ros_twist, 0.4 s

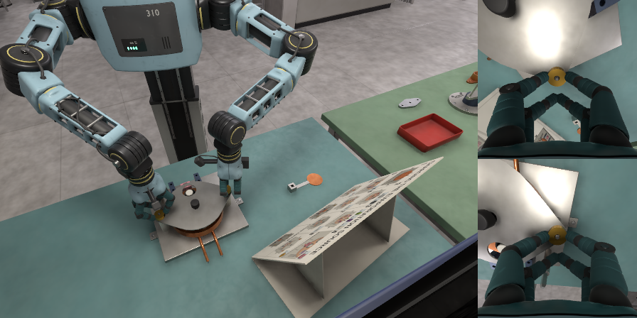R 527 -3 943, 0 0 -100, 45 -89 0, 20, tips 19 -18 130, 19 19 131, -19 6 126, -19 -4 126. L 483 208 944, -1 0 -100, -99 14 1, 20, tips 19 17 131, 19 -19 131, -19 -5 127, -19 5 127. Base. Camera 955 197 1555, -69 5 -72, 11 99 -3

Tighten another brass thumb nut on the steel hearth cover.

right_twist: {linear: {x: -0.002, y: 0.009, z: 0.000}, angular: {x: 0.01, y: 0.00, z: -0.47}}
right_gripper: {position: 0.005}
right_thumb: {thumb_x: 0.000, thumb_y: 0.000, thumb_z: 0.000}
right_index: {index_x: 0.000, index_y: 0.000, index_z: 0.000}
right_middle: {middle_x: 0.000, middle_y: 0.000, middle_z: 0.000}
right_ring: {ring_x: 0.000, ring_y: 0.000, ring_z: 0.000}
left_twist: {linear: {x: 0.000, y: 0.000, z: 0.000}, angular: {x: 0.00, y: 0.00, z: 0.00}}
left_gripper: {position: 0.005}
left_thumb: {thumb_x: 0.000, thumb_y: 0.000, thumb_z: 0.000}
left_index: {index_x: 0.000, index_y: 0.000, index_z: 0.000}
left_middle: {middle_x: 0.000, middle_y: 0.000, middle_z: 0.000}
left_ring: {ring_x: 0.000, ring_y: 0.000, ring_z: 0.000}
cmd_vel: {linear: {x: 0.000, y: 0.000}, angular: {z: 0.000}}
